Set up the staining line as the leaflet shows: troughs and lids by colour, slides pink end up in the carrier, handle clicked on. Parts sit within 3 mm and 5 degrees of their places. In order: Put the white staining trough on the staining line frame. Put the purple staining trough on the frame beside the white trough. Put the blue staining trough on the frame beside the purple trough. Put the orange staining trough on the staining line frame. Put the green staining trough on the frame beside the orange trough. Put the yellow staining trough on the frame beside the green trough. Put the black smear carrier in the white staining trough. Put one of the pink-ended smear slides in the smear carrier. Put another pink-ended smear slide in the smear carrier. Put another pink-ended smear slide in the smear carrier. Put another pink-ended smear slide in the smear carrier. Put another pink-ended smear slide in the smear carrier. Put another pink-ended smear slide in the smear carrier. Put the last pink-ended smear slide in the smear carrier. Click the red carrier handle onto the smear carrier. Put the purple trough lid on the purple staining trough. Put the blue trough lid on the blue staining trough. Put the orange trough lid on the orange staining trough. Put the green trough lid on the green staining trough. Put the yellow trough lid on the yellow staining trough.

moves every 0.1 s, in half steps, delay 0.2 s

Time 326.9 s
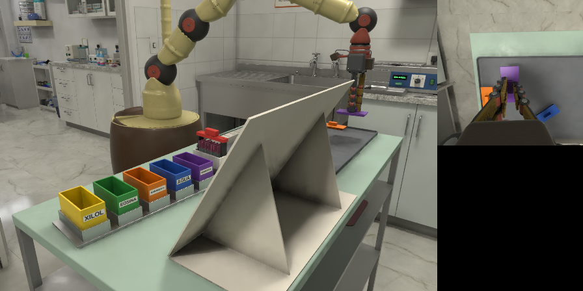C519 R614559525503600501440502420013e515456557

R408462440502504501500
R408466438
R408472438500502500500
R408478438500502500500
R406480439
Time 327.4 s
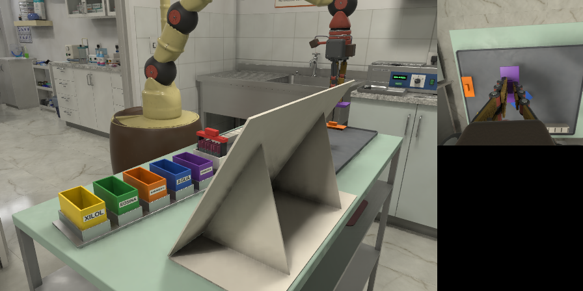C519 R591549509504600502438504421013e497445553

R406482439500504500500
R406486439
R405490436
R407492437499502502500
R406494439500504500500
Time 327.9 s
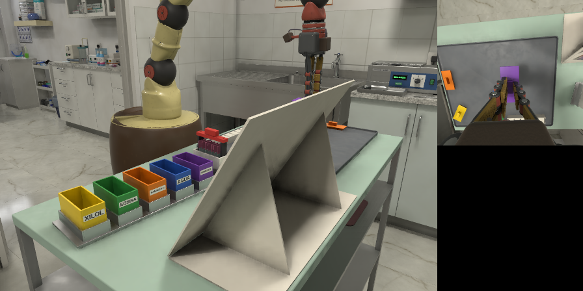C519 R566545492506600502437505423013e482439551

R406496439
R406496439500502500500
R406496439500504500500
R406496439
R408496440499502502500
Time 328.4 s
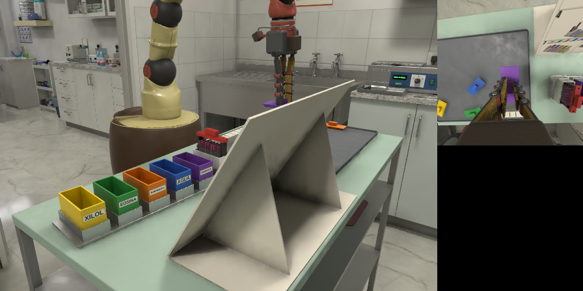C519 R541544474507600503435507425013e471436547

R407498442500502500500
R407498442500504500500
R406500439
R408502440500502500500
R408508440500502500500
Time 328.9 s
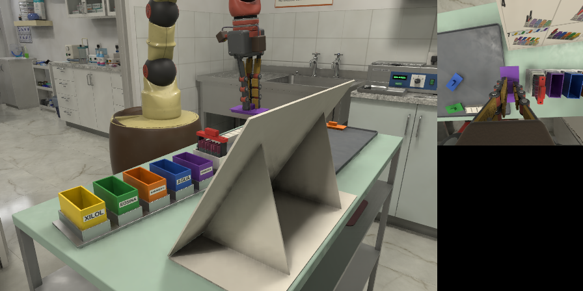C519 R516544457509600503433508426013e463437541

R409518442500504500500
R413528444
R423540450
R436550460
R460556476
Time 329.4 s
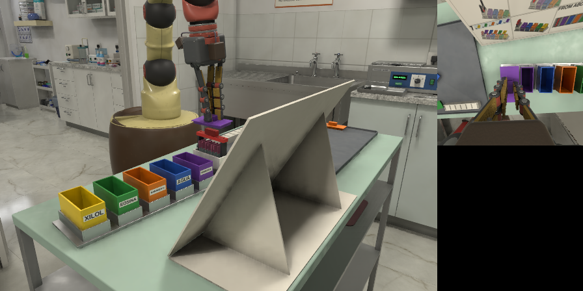C519 R492550441510599504431510428013e457441530

R481554493
R495540502
R499522504
R499508502
hold
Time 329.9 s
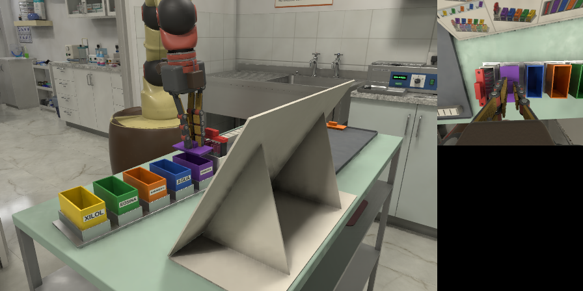C519 R484563436509600503431509428013e456445524

hold
hold
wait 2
R500496504
R502496507
hold
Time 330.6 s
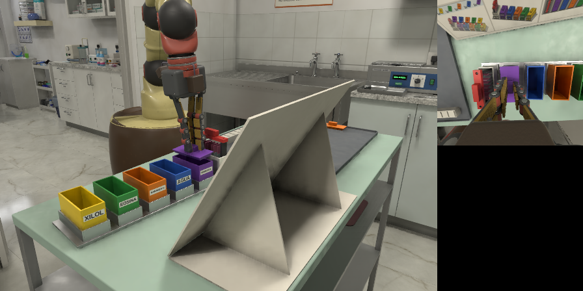C519 R484564436509600503431509428013e457445524

hold
hold
R497502503499502497500
R496510505498504495500
R495510507
R498506506
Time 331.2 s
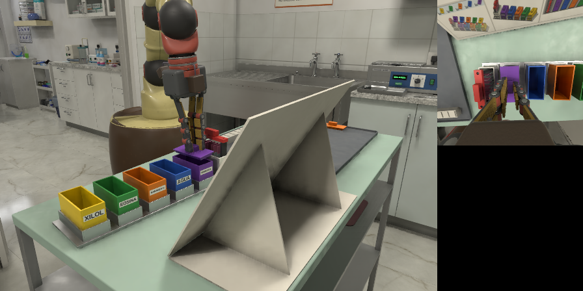C519 R485565436510599503431509429013e456445524

R497500503
hold
R496498500
R495498502499500504500
R499500504496500509500
